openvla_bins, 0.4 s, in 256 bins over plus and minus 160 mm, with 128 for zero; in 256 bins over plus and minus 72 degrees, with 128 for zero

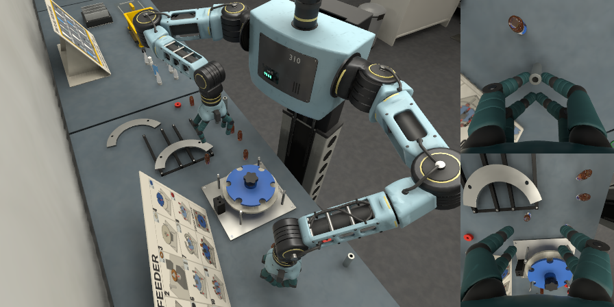R -55 -71 1053, 1 65 76, 91 -32 26, 69, tips 18 -43 131, 19 43 131, -19 43 131, -19 -43 131. L 128 322 836, 1 65 76, 96 21 -20, 13, tips 18 12 131, 19 -17 131, -19 -8 130, -19 4 129. Base. Camera 1753, -2 -65 -76

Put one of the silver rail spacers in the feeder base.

128 128 128 128 128 128 159 128 128 128 128 128 128 128 128 128 128 128 128 128 121 119 128 128 128 0 128 128 128 128 128 128 128 128 128 128 128 128 128 128 128
